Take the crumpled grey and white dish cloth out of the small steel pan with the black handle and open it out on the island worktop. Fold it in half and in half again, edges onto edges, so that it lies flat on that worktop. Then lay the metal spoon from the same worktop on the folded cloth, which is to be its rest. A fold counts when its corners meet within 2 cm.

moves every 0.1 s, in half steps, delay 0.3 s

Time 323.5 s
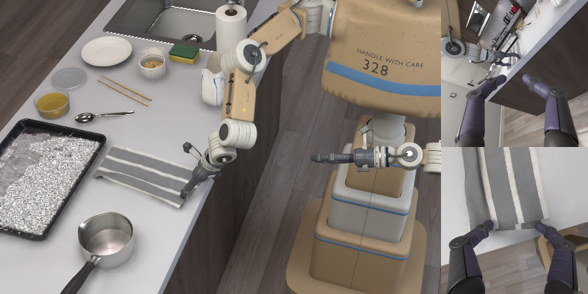C545 R473829540465590526560501580075t500454646i500545646e509740567 L558802538404520518527575560028t500522646i500478647e682786521

Rt500494500i500511500
R503500501500498500500i500512500
R502502499502494499500i500512500
R503502496502492499500i500509499
R504500498500494500500
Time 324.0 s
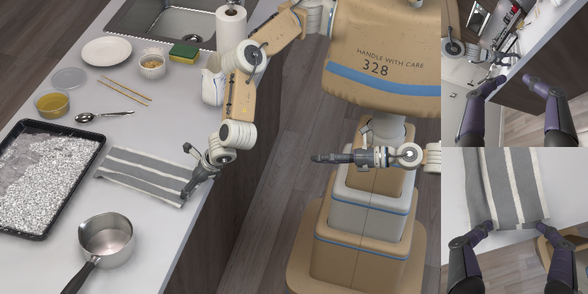C545 R473829540465590526560501580081t500451646i500549647e509740567 L558802538404520518527575560028t500522646i500478647e682786521

R502500499i500501500
Rt500506500i500493501
Rt500513500i500480501
Rt500522498i500467499
Rt500527496i500458495
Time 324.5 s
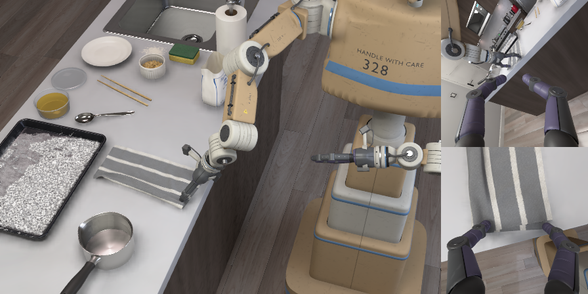C545 R473829538464590525557500582092t500450646i500558646e510741566 L558802538404520518527575560028t500522646i500478647e682786521

Rt500518497i500472496
Rt500516497i500480495
Rt500510500i500495499
Rt500505502i500503502
Rt500499503i500507504
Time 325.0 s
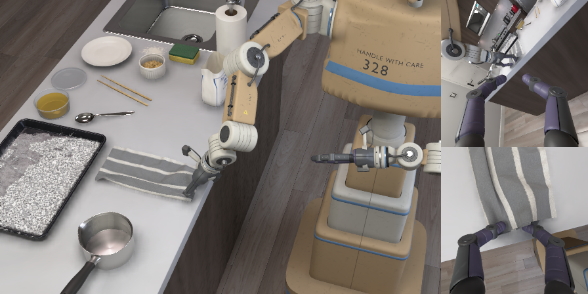C545 R473830538464590526557499582021t500480643i500517643e510741566 L558802538404520518527575560028t500522646i500478647e682786521

Rt500499502i500505502
Rt500500501i500501501
Rt500501501
R504498503t500498501i500501501
R503496501t500489502i500507501
R502494499t500481501i500513501
R503492496t500480501i500514501
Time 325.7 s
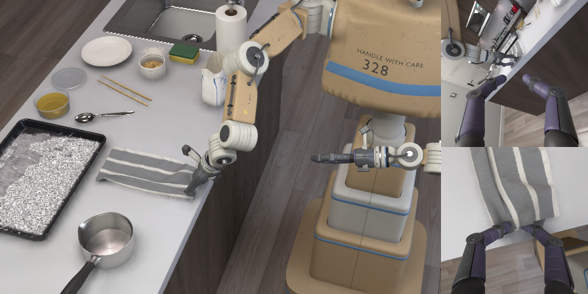C545 R473829538464590525557500582018t500486645i500520646e510741566 L558802538404520518527575560028t500522646i500478647e682786521

R506492495t500484500
R513492494t500493500
R517492494t500499500
R521490497
R520486499
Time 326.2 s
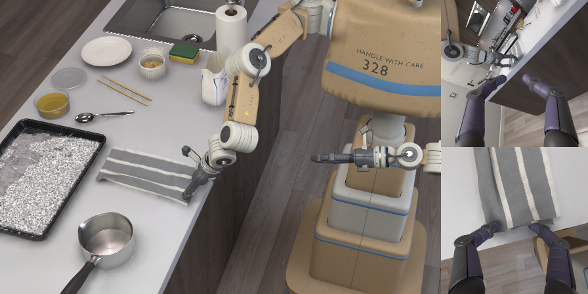C545 R474828536464590525557499582056t500462646i500535647e512741565 L558802538404520518527575560028t500522646i500478647e682786521

R520482504
R517478507
R514474511
R507474514
R501478515
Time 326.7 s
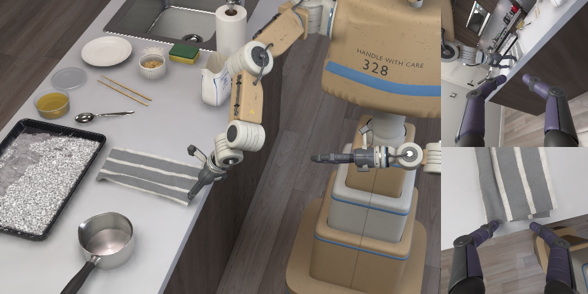C545 R478826535464590525557500582055t500464646i500535647e513740564 L558802538404520518527575560028t500522646i500478647e682786521

R499484512
R502492508500500500500
hold
hold
hold
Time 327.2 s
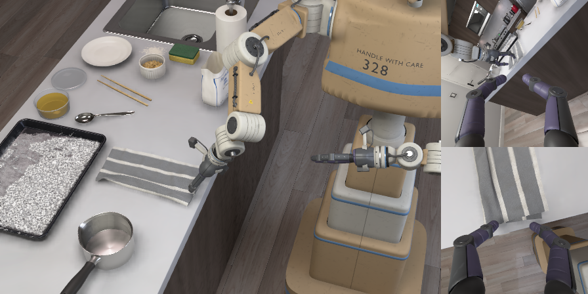C545 R478822538464590525557500582055t500464646i500535647e510735567 L558802538404520518527575560028t500522646i500478647e682786521

R503500510502498504500
R502506517503498507500
R501514526507498514500
R502520532509498518500e519510484
R503522530510498515500e517512485
R502518523508498512500
